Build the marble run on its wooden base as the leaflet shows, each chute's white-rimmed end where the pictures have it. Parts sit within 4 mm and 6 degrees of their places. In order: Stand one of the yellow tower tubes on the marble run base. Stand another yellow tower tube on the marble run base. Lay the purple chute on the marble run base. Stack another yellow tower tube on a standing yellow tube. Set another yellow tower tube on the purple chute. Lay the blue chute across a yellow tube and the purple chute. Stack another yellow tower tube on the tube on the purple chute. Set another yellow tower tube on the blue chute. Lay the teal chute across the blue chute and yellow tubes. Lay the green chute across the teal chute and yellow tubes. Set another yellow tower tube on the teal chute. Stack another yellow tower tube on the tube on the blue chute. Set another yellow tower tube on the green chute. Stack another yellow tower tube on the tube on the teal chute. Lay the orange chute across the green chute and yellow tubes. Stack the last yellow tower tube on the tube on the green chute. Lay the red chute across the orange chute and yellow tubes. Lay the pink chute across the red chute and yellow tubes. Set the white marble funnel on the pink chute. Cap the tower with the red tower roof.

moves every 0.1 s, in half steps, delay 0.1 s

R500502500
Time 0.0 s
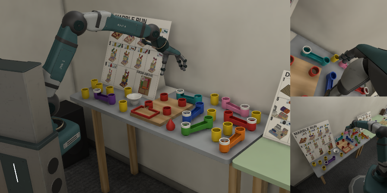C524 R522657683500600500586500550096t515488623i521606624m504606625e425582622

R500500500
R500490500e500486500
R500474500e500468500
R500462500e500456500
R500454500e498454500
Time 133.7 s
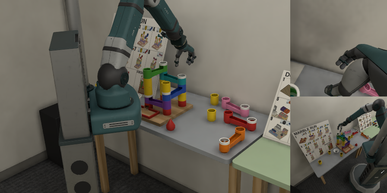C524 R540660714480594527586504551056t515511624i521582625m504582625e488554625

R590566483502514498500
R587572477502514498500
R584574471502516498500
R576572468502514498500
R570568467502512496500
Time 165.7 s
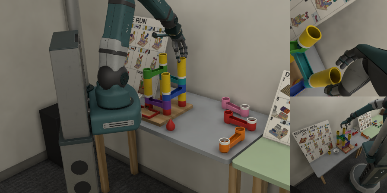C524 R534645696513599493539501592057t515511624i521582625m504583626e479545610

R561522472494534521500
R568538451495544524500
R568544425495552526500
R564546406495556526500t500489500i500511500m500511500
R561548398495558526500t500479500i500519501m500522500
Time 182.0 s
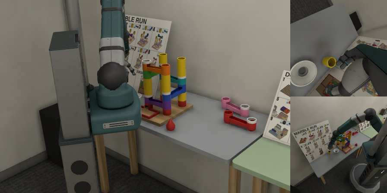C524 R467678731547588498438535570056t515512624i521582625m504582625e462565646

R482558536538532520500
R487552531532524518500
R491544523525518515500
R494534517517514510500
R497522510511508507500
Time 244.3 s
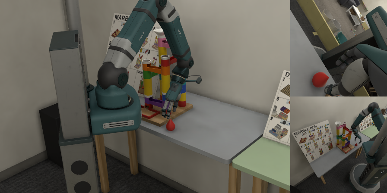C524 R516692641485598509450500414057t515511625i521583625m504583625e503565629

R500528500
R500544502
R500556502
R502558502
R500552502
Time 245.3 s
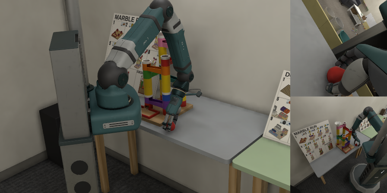C524 R516709642485598509450500414045t515517624i521577625m504577625e510577636

R500506500i500495500m500495500
Ri500495500m500495500
R500506500t500503500i500495500m500495500
Rt500501500i500499500m500501500
Rt500505499i500497499m500499499
Rt501510498i500495499m500498499
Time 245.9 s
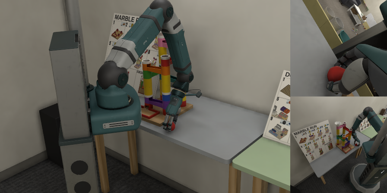C524 R516709642485598509450500414039t515520624i521573625m504574625e510577637

R500494500502498500500t501510498i500494499
R502476502504496500500t501510498i499493499m500497499
R505456507510490501500m500496500
R515444514522478504500i499492499
R522438522532466505500t501510498
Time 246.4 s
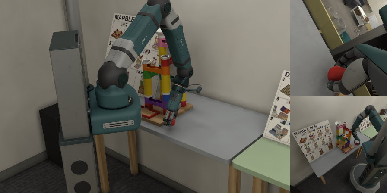C524 R517702643483598514455505411036t515522624i521572625m504573625e508572634

R529436529540454504500m500496499
R533432534544446503500
R535426534542442500500
R535420534541440496500
R533418532537438494500
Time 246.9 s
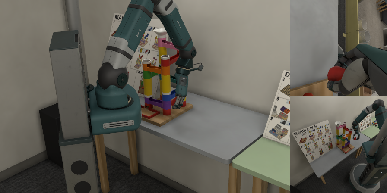C524 R525682652468587537498538408036t515521624i521572626m504573625e499557622

R531418531535438492500
R529422531531436489500
R527422533528434487500
R526422535526434483500
R524422535524434480500
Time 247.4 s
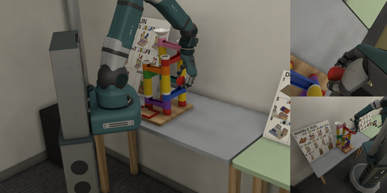C524 R531662660453580539545559433036t515521624i521572626m504573625e488548610

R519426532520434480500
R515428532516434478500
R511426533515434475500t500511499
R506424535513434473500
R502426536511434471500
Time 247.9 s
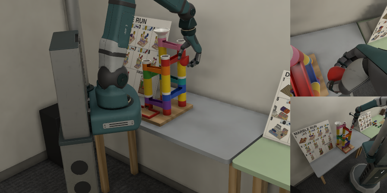C524 R536638670451584521585552491036t515521624i521572626m504573625e480543602

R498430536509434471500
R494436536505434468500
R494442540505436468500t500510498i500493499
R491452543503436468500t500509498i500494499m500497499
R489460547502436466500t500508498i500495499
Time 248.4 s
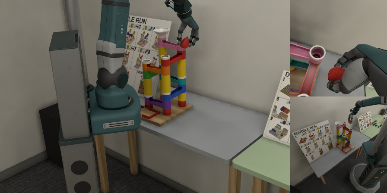C524 R536621678470595502584526547035t515522625i521571625m504573625e473541597

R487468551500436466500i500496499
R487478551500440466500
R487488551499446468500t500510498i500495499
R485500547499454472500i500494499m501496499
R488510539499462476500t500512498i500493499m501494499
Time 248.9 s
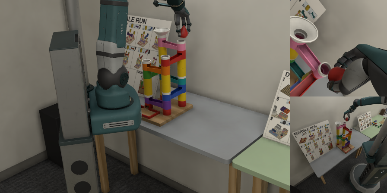C524 R535613691503600493552505585035t515522624i521571625m504573625e471541598

R491520529498472482500
R492528517499482488500
R493526509501490494500
R496516504t501510498i499494498m500495498
Ri499495499
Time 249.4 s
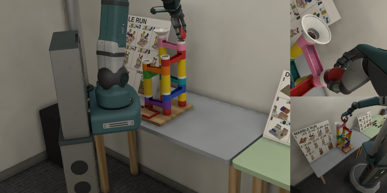C524 R534617696516598493535500594035t514522624i522570625m504573626e472541600

Rt501509499i499496499m500496499
Rt501511498i499495499m500496499
R500504498502504502500t501512498i500494499m500495499
R500506498507512507500
R498508498507514509500t501511498
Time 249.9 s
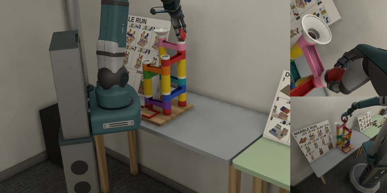C524 R533618696515599494537500593035t515522624i521570625m504573625e472541600

R498508500t501510498
R500510500502502502500i499495499m500495499
R500514498t501509498m500496499
R500516496
R500516498500500500500
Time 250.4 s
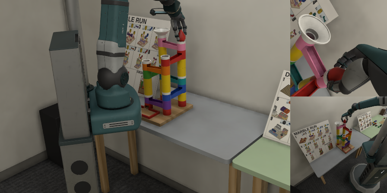C524 R533620696512599496542498591035t515521624i521570625m504573625e472541600

R500516500t500505499i500497499m500498499
Rt500501500i500499500m500499500
R500506500t500498500i500502500m500502500
Rt500496500i500504500m500504500
Rt500491500i500511500m500510500
Rt500490500i500511500m500509500
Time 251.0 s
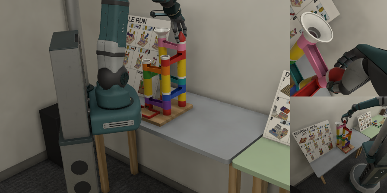C524 R533622696512599496542499591039t515519624i521572625m504574625e472542601

Rt500493500i500508500
Rt500497500
hold
R500488498
R500468498t500501500
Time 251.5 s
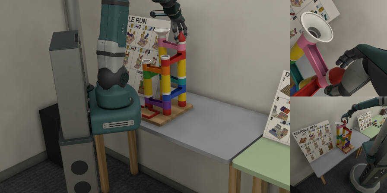C524 R533622696512599496542499591058t515510624i521583625m504583625e472542601

R496442496
R491422489
R479416470
R467420450
R457440433
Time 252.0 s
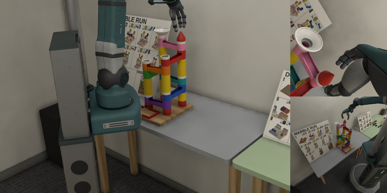C524 R531605693512599496542498591057t515511624i521583625m504583625e468540594

R450466424
R453484429
R460492437
R471498453
R481502468
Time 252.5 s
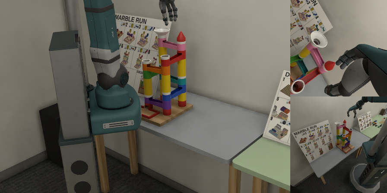C524 R519595675512599497542498591057t515511624i521583625m504583625e455540575

R490504483
hold
hold
hold
hold
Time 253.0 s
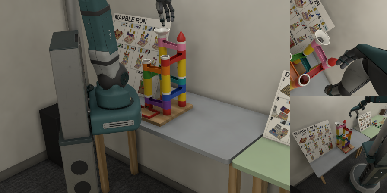C524 R517595671512599496542498591057t515511624i521583625m504583625e452541571

hold
hold
hold
hold
hold
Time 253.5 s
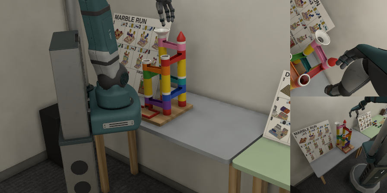C524 R517595671512599496542499591057t515511624i521583625m504583625e452541571

hold
hold
hold
hold
hold
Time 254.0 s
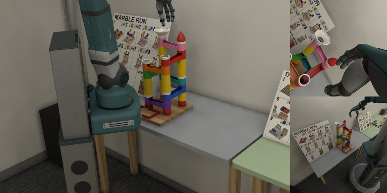C524 R517595671512599496542499591057t515511624i521583625m504583625e452541571

done
